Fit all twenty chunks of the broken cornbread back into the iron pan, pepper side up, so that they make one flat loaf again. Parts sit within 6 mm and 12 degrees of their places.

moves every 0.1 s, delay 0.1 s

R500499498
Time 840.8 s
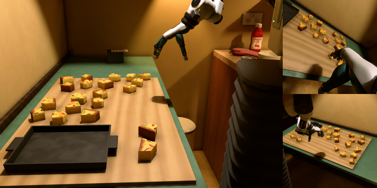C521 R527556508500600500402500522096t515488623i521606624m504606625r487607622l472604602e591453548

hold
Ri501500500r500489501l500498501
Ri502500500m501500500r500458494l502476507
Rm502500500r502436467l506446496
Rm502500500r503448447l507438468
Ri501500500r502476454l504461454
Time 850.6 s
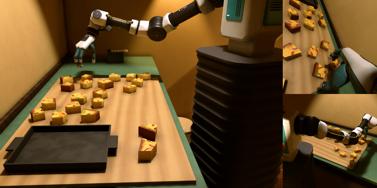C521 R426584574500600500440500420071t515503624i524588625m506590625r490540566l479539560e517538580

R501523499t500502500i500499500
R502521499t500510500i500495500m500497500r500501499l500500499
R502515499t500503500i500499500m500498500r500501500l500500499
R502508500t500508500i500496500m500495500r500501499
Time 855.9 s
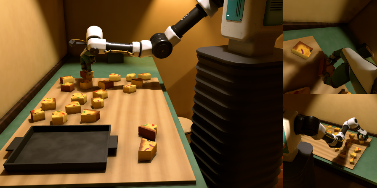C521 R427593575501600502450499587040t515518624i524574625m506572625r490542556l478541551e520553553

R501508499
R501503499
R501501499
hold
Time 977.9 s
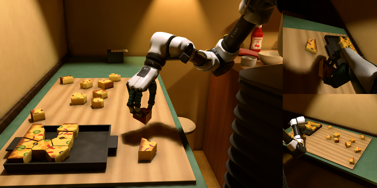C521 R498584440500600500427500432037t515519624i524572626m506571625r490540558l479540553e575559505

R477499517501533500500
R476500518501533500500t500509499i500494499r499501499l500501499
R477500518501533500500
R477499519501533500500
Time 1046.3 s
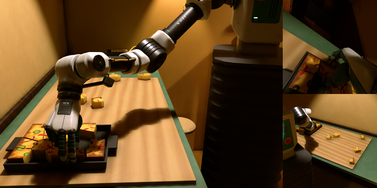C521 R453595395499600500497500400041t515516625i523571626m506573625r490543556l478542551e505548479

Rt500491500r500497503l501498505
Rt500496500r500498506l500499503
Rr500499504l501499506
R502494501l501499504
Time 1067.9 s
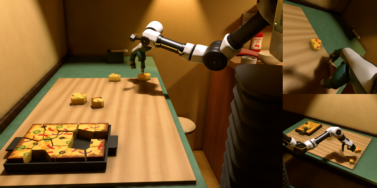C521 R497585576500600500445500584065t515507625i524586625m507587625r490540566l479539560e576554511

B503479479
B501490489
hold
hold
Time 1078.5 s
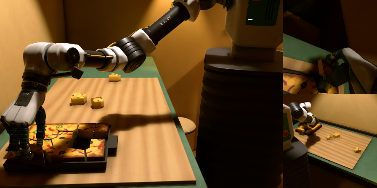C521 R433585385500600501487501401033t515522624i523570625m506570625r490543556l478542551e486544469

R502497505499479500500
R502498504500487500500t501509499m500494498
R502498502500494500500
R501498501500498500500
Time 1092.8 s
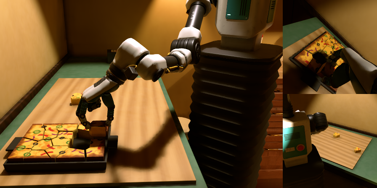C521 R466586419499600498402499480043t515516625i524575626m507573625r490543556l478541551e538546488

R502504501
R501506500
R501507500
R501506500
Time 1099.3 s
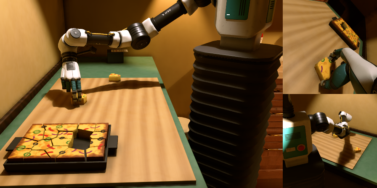C521 R430597503500600500528500404065t515505624i524585625m506586626r490540566l478539559e494542555

Rm500495500
Rt500501500m500500499
Rt500506500i499497500m500499499r500500499
Rt500511500i499495500m500497499r500500497l501500497
R502496500
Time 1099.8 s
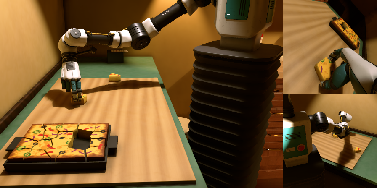C521 R430597503500600500528500404065t515504624i524585625m506583625r490540566l478539559e494542555

R502488500i500494500m500495499r500500497
R502480500500501500500t501509500r500500497l501501498
R503472499499503500500m500495500r500500497l501501498
R504468497499507500500r500500497l500501498
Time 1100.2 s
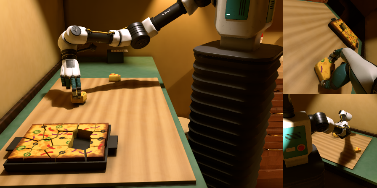C521 R430593503500600501527501404063t515506624i524584625m506583625r490540563l479539556e493542557

R506477492500515500500
R510489487500523500500r500500497l500500498
R513496483500529500500
R513497482500531500500
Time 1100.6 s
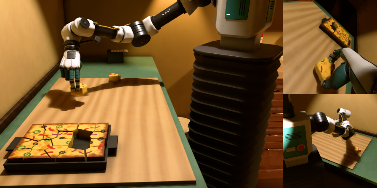C521 R432584500500600500507500400062t515506624i524584625m507582625r490540560l479540554e495542566

R513499480499532500500r500501498l500501498
R513499480499532500500
R513498480499533500500
R513498481500533500500r499501499l500501499
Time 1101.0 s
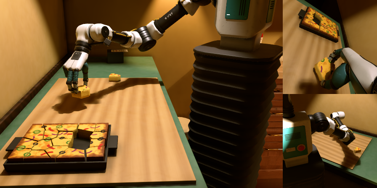C521 R437584492500600500461500408062t515506624i524584625m507582626r491541557l479541552e502549569

R512499481500532500500
R512499481500532500500
R512498481501532500500t500509500r500502500
R513498481501532500500
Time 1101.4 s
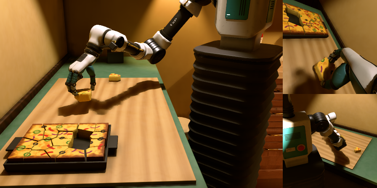C521 R442584484500600499423499436062t515506624i524584625m507582626r490541556l478542551e513562555

R513499481501532500500
R513500482501532500500
R513499481501532500500
R513499481501532500500
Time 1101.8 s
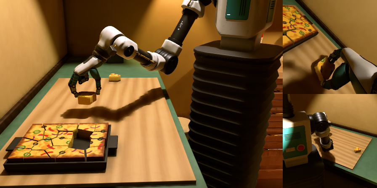C521 R448584475500600499401499484062t515506624i524584625m507582626r490543556l478542551e527567528

R513499481501532499500
R513499481501532499500
R512498481501532500500
R512498481500532500500
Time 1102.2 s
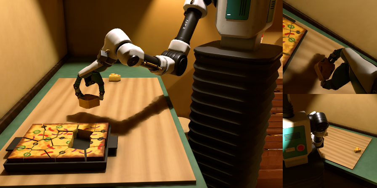C521 R452584467500600500405500531062t515506624i524584625m507582626r490543556l478542551e532561510

R512498482500531500500
R512498483500530500500
R510498487500523500500
R507498492500515500500
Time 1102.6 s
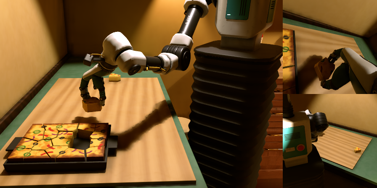C521 R456584460500600500425500566062t515506624i524584625m507582626r490543556l478542551e531554500

R504498496500508500500
hold
hold
hold
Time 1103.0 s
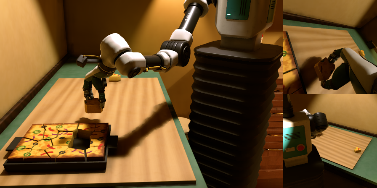C521 R458584458500600500435500576062t515506624i524584625m507582626r490543556l478542551e530550496

B501502499
B505507496
B511515491
B517523487
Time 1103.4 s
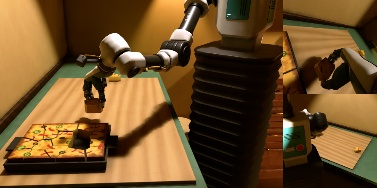C521 R458584458500600500436500577062t515506624i524584625m507582626r490543556l478542551e530550495

B523530483
B528537479
B532543475
B536548472
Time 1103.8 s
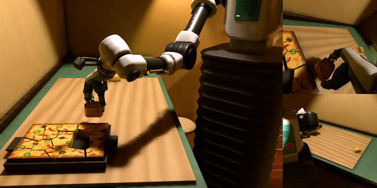C521 R460584447500600500441500581062t515506624i524584625m507582626r490543556l478542551e534549478

B539551470
B541553469
B542554469
B543555468
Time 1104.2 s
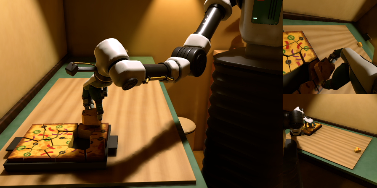C521 R461584434500600500448500585062t515506624i524584625m507582626r490543556l478542551e537549463

B541554469
B539552470
B536548472
B533543475
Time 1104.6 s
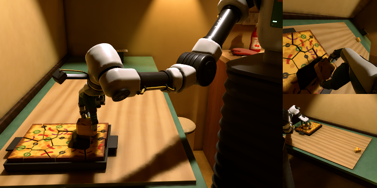C521 R460584417500600500457500590062t515506624i524584625m507582626r490543556l478542551e539550436

B529538478
B525532481
B519525485
B513518490
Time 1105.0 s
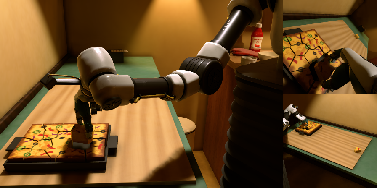C521 R459584409500600500462500592062t515506624i524584625m507582626r490543556l478542551e539550425

B508510494
hold
R501498502
hold
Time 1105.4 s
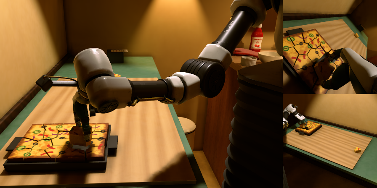C521 R459584407500600500463500593062t515506624i524584625m507582626r490543556l478542551e539550420

hold
hold
hold
hold
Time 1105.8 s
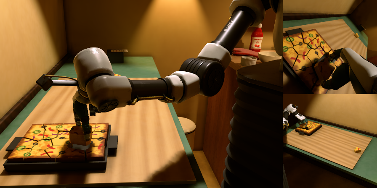C521 R459584407500600500463500593062t515506624i524584625m507582626r490543556l478542551e539550420

hold
hold
hold
R500500501
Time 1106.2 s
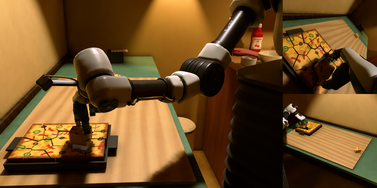C521 R459584407500600500463500593062t515506624i524584625m507582626r490543556l478542551e539550420

R499501503499501501500
R498501504
R499502504499501501500
R499503503
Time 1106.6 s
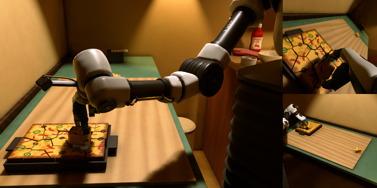C521 R457586409499600499464501593062t515506624i524584625m507582626r490543556l478542551e538550421

R500503501499500500500
R501503500
R502503499
R502504499
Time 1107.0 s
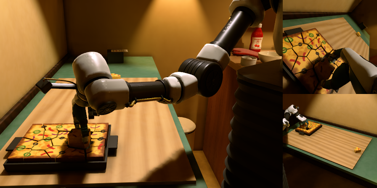C521 R457588409499600498464502593062t515506624i524584625m507582626r490543556l478542551e538551422

R501504499
R501504499
R501503499
R502503500
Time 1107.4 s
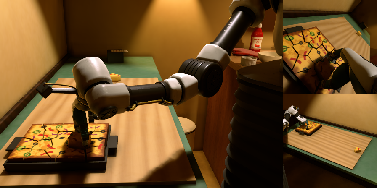C521 R457590409499600498464501593062t515506624i524584625m507582626r490543556l478542551e538551422

R502503500
R501502500
R501501500
R501501500
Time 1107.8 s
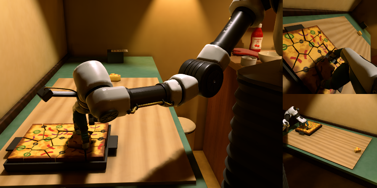C521 R457592409499600498464502593062t515506624i524584625m507582626r490543556l478542551e539551422

hold
hold
hold
Rt500505500i500497500m500498500
Rt500501500i500499500m500499500
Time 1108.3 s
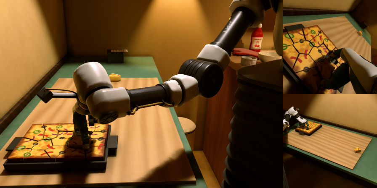C521 R457593409499600498464502593062t515506624i524584625m507582626r490543556l478542551e539551422

Rt500498500i500502500m500502500
Rt500496500i500505500m500504500
Rt500495500i500508500m500510500r500499502l500499501
Rt500497500i500506500m500508500r500500504l501497503
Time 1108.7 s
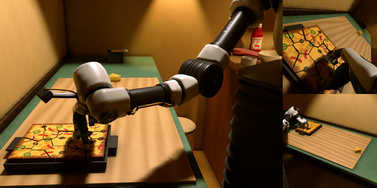C521 R457593409499600498464501593071t515502624i524589625m507587626r490543557l478542551e539551422

Rt500501500i500503500r500499504l500499504
Rt500502500m500501500l500499503
R501492500r500497504l500499506
R501482502501499500500r500498504
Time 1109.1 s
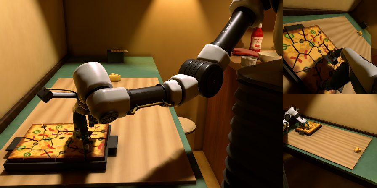C521 R457592409499600498464502593075t515502624i524592625m507592626r490541561l478540555e539551422

R497476510502495500500r500499504
R491480524502490500500r500500502
R485488538501484500500r500500502
R480494548500480499500
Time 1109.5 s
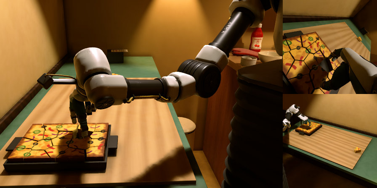C521 R454585416499600500455500589075t515502624i524592625m507592626r490540565l478539559e538552425

R478497553500477500500
R478498553500477500500
R479498553500477501500
R478497552500477501500
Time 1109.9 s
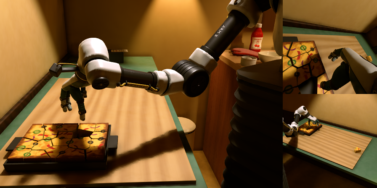C521 R443584441500600500425500566075t515502624i524592625m507592626r490540566l478539559e534559451

R478497553501477501500
R478497553500477500500
R479498553500477500500
R479497552500478501500
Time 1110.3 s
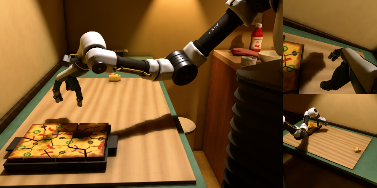C521 R433584464500600500407500537075t515502624i524592625m507592626r490540566l478539559e531555477

R482497544500482501500
R488498531500487501500
R493498518500492501500
hold
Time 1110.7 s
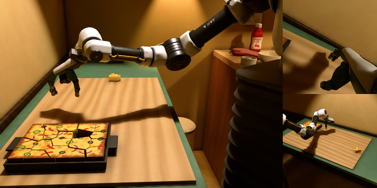C521 R426584478499600500401499517075t515502624i524592625m507592626r490540566l478539559e529548490

R501498501
hold
hold
B499499498
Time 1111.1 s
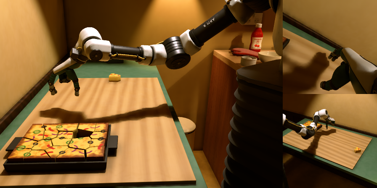C521 R426584478499600500401499516075t515502624i524592625m507592626r490540566l478539559e530548490

B496494491
B492488481
R502498503499500500500 B487482471
B483477462
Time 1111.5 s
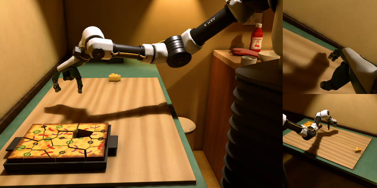C521 R428584489499600501402499520075t515502624i524592625m507592626r490540566l478539559e531548496

R502498502 B480473457
B478470452
B477469450
B477469449
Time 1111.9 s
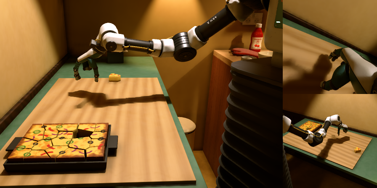C521 R442584535499600500406500535075t515502624i524592625m507592626r490540566l478539559e545548527

B478471452
B480473456
B483477463
B487482471
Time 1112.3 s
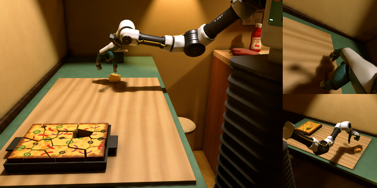C521 R457584567499600500411499546075t515502624i524592625m507592626r490540566l478539559e557548544

B491488480
B496494491
hold
hold
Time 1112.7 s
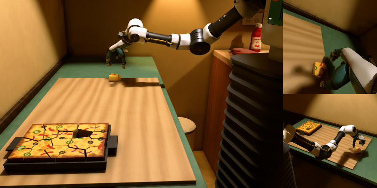C521 R464584580499600500414499550075t515502624i524592625m507592626r490540566l478539559e565548555

hold
hold
hold
R502498501
